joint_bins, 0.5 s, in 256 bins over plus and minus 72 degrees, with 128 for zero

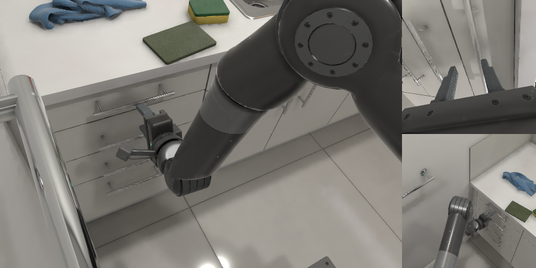R joints -31 56 0 113 34 -61 84, 676 247 156, 94 0 -34, 34 0 94, 45. Camera 211 447 765, 48 -39 -78, -47 -87 14

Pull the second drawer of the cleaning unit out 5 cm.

128 147 128 116 126 123 133 105
